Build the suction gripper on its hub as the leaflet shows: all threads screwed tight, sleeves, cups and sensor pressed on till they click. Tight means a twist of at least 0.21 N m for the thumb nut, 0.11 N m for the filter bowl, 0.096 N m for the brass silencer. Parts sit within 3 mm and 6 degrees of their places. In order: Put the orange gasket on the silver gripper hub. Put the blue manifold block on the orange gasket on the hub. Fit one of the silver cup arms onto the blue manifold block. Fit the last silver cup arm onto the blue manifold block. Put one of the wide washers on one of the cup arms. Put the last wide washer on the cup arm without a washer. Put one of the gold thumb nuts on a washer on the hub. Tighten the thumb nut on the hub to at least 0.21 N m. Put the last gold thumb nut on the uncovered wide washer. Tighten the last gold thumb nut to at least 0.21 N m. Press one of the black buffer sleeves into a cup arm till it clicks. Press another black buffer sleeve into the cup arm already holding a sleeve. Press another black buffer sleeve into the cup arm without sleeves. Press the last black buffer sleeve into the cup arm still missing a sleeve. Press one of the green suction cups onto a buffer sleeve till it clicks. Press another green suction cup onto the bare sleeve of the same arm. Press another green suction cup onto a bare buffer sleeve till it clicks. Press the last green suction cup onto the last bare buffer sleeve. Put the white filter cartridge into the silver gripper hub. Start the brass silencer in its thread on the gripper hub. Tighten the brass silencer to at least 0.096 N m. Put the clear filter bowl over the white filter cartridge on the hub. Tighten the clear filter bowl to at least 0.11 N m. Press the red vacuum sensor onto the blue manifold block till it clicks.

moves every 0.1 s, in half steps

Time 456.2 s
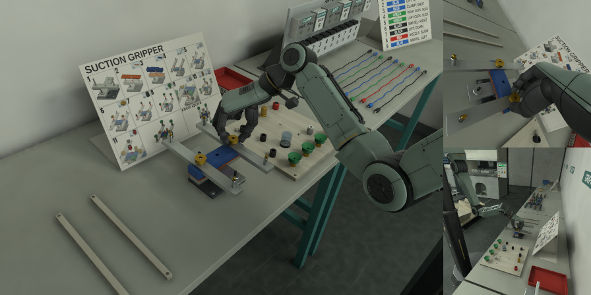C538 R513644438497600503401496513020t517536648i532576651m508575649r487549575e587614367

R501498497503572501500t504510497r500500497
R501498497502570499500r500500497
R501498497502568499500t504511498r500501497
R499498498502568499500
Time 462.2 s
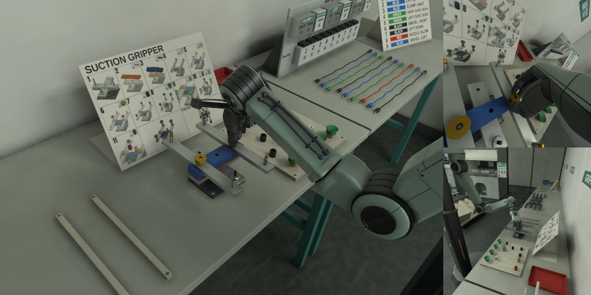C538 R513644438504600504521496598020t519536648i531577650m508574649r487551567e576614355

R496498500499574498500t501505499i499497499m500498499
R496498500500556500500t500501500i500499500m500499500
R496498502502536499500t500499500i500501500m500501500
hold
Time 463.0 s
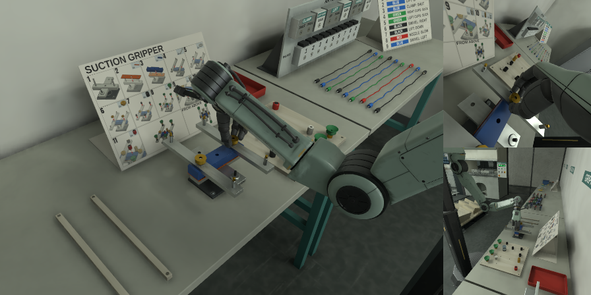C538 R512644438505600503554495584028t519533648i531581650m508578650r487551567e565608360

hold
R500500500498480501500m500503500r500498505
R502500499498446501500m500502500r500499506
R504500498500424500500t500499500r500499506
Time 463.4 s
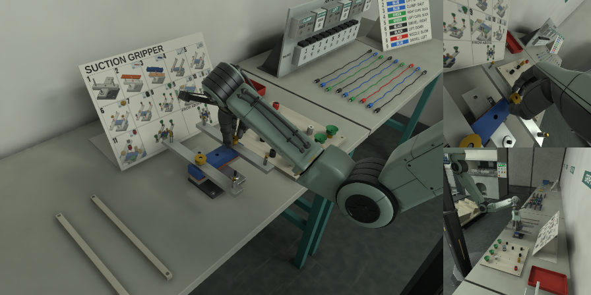C538 R512644437505600502530496595031t519531648i531582650m508582650r487550572e570611358

R506498499500418500500r500499507
R504498500501420502500r500499506
R503500501501426502500r500499505
R501502502501432502500
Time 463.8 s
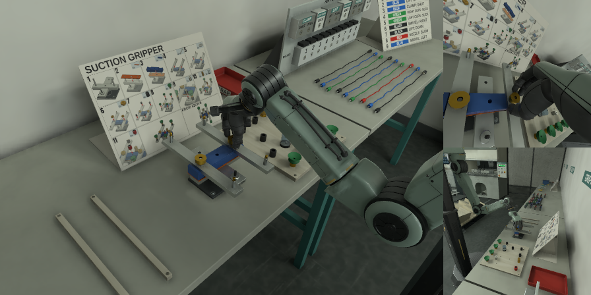C538 R513644438503600505472496596032t519531648i531582650m508582650r487549579e583617353

R501500502501432502500
R503500501501434502500
R503498501499434503500
R503498501499434503500
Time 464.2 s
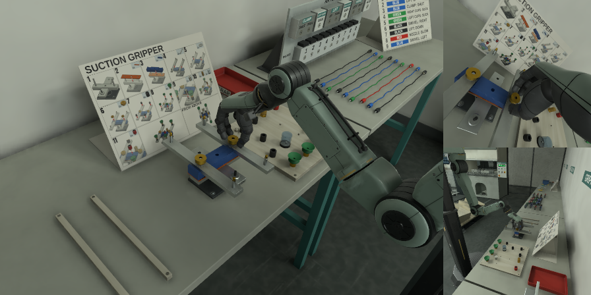C538 R513644438500600506429496570032t519531648i531582650m508582650r487549580e588618354

R502500504499432503500
R502500504498432501500
R501498502498430501500
R501500502498428501500
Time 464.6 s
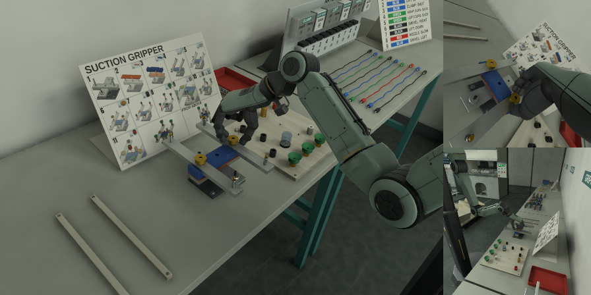C538 R513644438497600505403496525032t519531648i531582650m508582650r487549580e588616362

R502500504498426501500
R502498504498424501500t500501500i500498500m500498500
R499498503498418501500t501505500i500495500m500495500
R499500503498416501500t501508500
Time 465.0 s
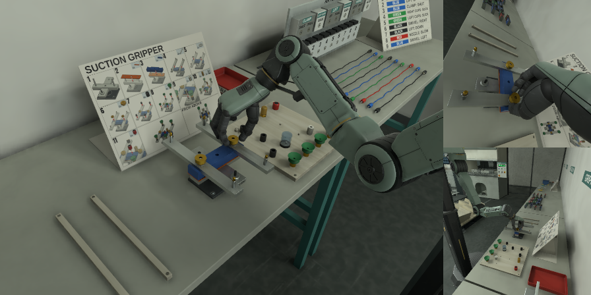C538 R513644438494600502406495465027t519533648i531579650m508579650r487549580e583609376

R499498503498430501500t500504500i500495500m500495500
R501496502499454498500t500499500i500499500m500495500
R500498500499504498500t499500500i499498500m500499500
R501500497499556498500t500505499i499496499m500499499r500500499
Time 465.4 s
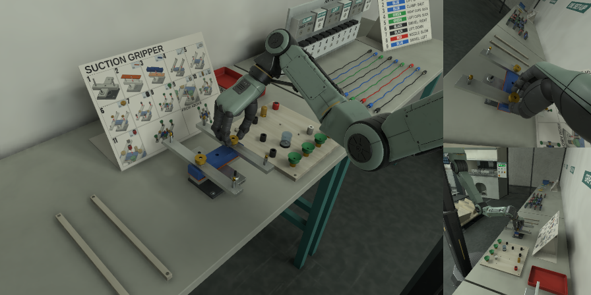C538 R512644439495600501412496452023t519534649i531578651m508575650r487549580e579603384

R504498495500580500500t501510497i499494498m500499498r500500496
R503498496501584502500t502511497i499494498m500496498
R501500497501582502500r500500496
R499498498500578500500i499493498m500494498r500500497
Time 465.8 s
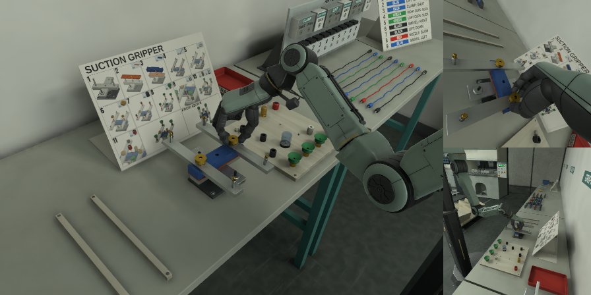C538 R513644438496600503401496512021t519537648i531577650m508576649r487549575e586613368

R499498498500574500500r500500497
R499498498503572501500r500500497
R498498496503570501500t503510498r500501497
R498498496502568499500
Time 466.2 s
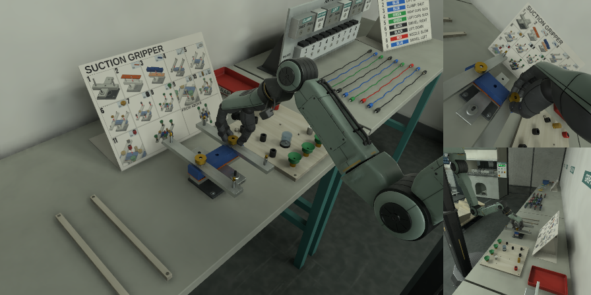C538 R513644438498600505421496562020t519536648i531577650m508575649r487549571e589617357

R499500498502566499500r500501497
R497500499502566499500
R497498499502566499500
R497498499500568500500m499496499r500501498
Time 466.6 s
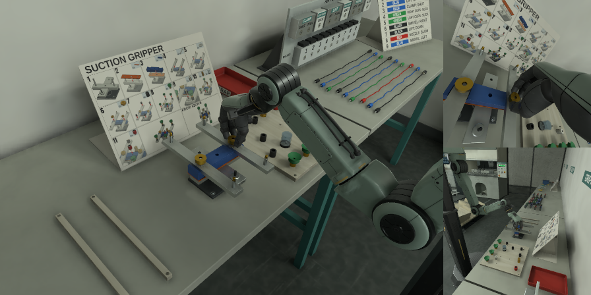C538 R513644438501600505461496592020t519536648i531577650m508575649r487550569e587618352

R497500499500570500500
R497498499502572499500
R497498499501574497500
R496500500501578497500
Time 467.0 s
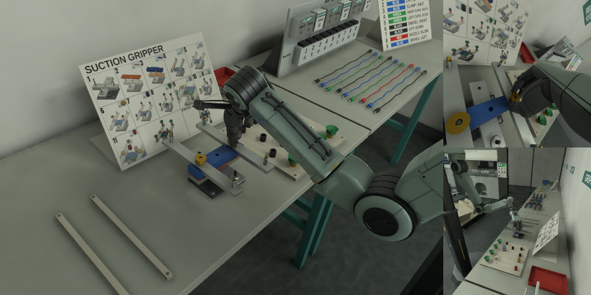C538 R513644437503600504515496599020t519536648i531577650m508575649r487551567e578615355

R496500500501578497500t502507498i499496499m500497499r500501500
R496498502499564498500t501502500i500499500m500499500r500501500
R498498501499542498500t500499500i500501500m500501500r500499500
R498498501500520500500r500499500
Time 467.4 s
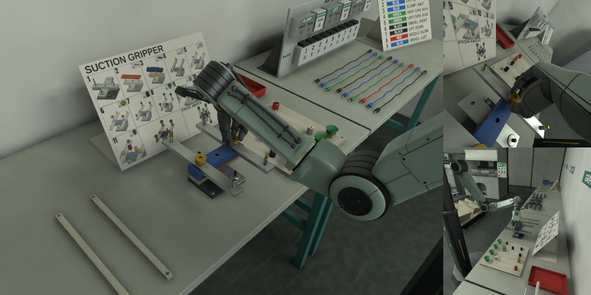C538 R513644438505600502553496584023t518535648i531578650m508576650r487551567e566609360

R498498501500506500500t501500500i500501500m500501500
Rt501500500i500502500m500501500
Rt501497500i500504500m500504500
Rt501497500
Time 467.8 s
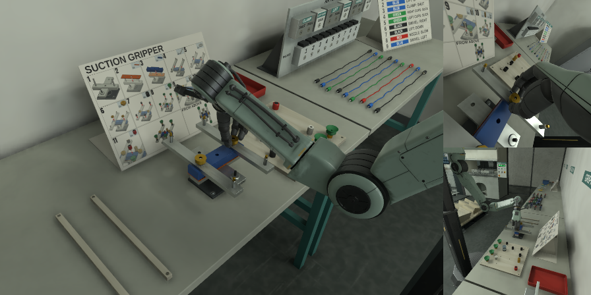C538 R512643438505600502554496584028t519533649i531581650m508578650r487551567e565608361

Rt501497500
R501502497500490500500m500502500r500499505
R501502497500458500500m500502500r500498507
R502500499500428500500r500498509
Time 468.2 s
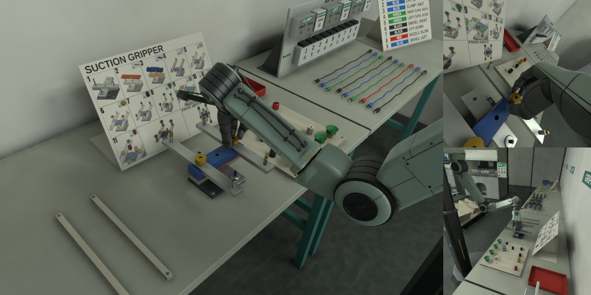C538 R512644438505600503535496594032t520531649i531582650m508581650r487549573e568611359

R504498500500420500500r500499507
R504498500501422502500r500500505
R503500501501426502500
R503500501501428502500
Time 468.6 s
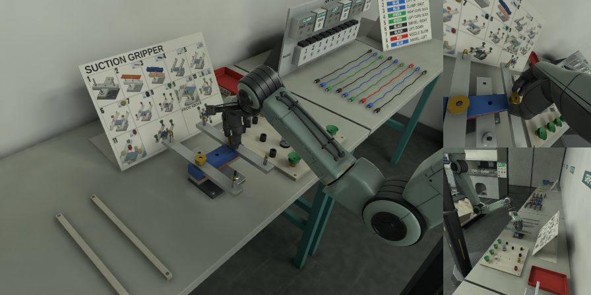C538 R513644438503600505477496597032t520531649i531582650m508582650r487548579e582617353

R503500501501430502500r500500501
R503498501501434502500
R503498501501434502500
R501500502499434503500
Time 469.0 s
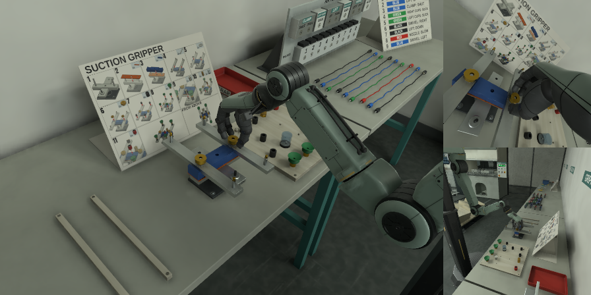C538 R513644438500600506433496574032t520531649i531582650m508582650r487548580e588618353

R501500502498434501500
R502500504498432501500
R502500504499432503500
R501498502499430503500
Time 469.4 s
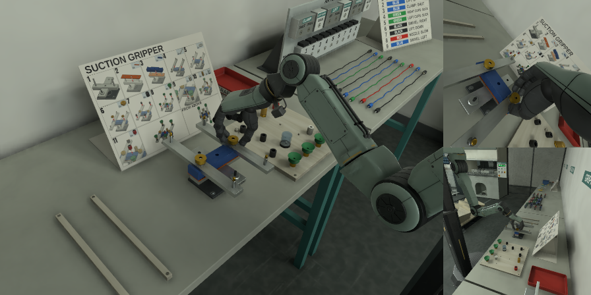C538 R513644438497600505405495531032t520531649i531582650m508582650r487548580e589616360

R501498502498426501500
R500498504500422500500
R500500504500420500500t500503500i500496500m501497500
R500500504497416499500t500505500i500495500m501495500
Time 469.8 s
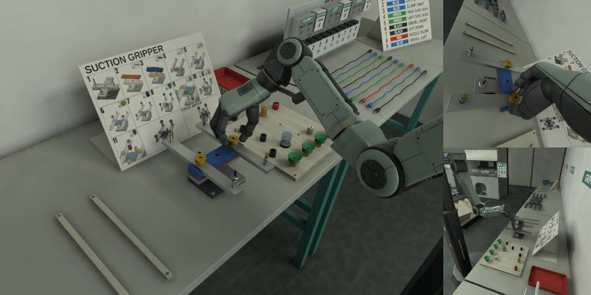C538 R513644438495600503404496472029t520532649i531580650m508580650r487548580e584610374

R499498503497420499500i500495500m500495500
R501496502497438499500t500504500i500495500m500495500
R502496499497470499500t500504500i499500500m500495500
R502498499500524500500t500502499i499498499m500499499
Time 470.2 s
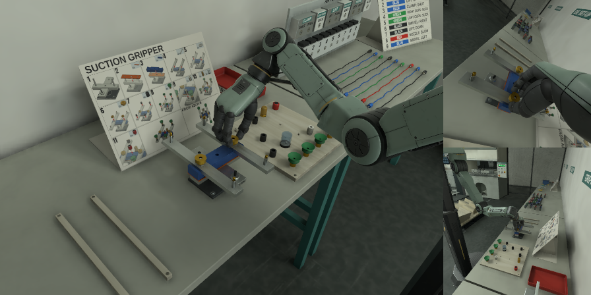C538 R513644439494600500419496442023t520535649i531578651m508576650r487548580e578601386

R503500496500566500500t500506498i499496498m500498498r500500497
R503498496500580500500t500507498i499494498m500498498r500500496
R501498497500582500500t501508498i499494499m500496499
R499498498500582500500t502508498m499495498r500500497
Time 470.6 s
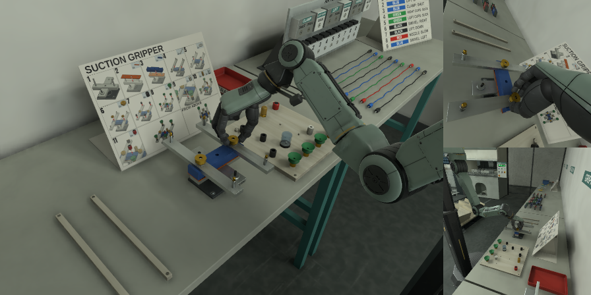C538 R513644438496600502400496498021t518536648i531577650m508576650r487548576e585611372

R499498498501578502500t503509498i499494499r500500497
R499498498503574501500i499493498m500495498r500500497
R499498498503570501500t502510498r500500497
R499498498502568499500r500501497
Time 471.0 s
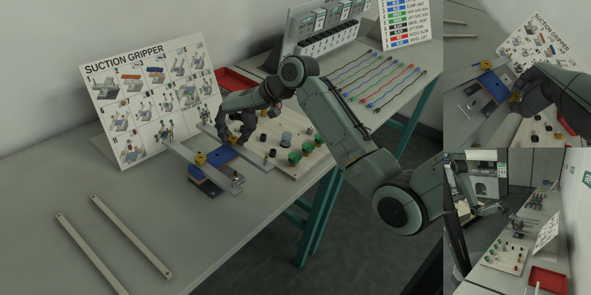C538 R513644438497600504411496545021t519536648i531577650m508575649r487549573e589617359

R499498498502566499500
R499498498503566501500r500501497
R499498498502566499500
R499498498502566499500
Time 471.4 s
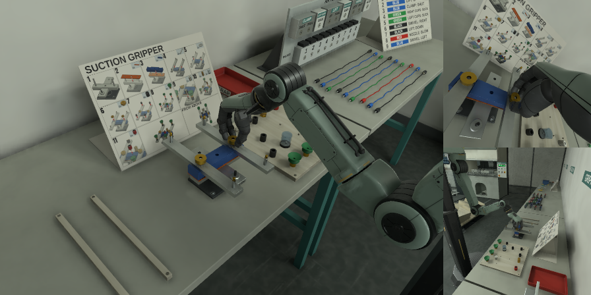C538 R513644438501600505449496586020t519537648i531577650m508575649r487550569e588618353

R497498499502566499500r500502498
R498498501500570500500
R498498501500572500500
R497498499501576497500
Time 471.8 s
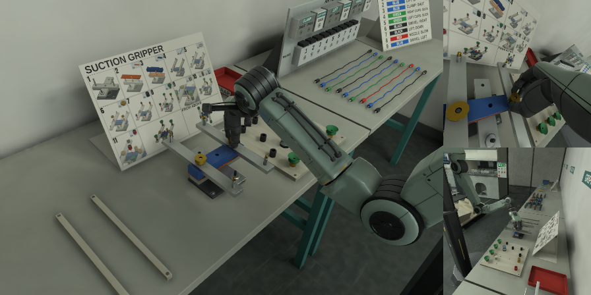C538 R513644438502600504500496600020t519536648i531577650m508575649r487552567e581616353

R497498499501578497500
R498498501501578497500t502508498i499495499m500497499
R498498501501562497500t501503500i500498500m500499500
R498498501500544500500t500499500i500501500m500501500
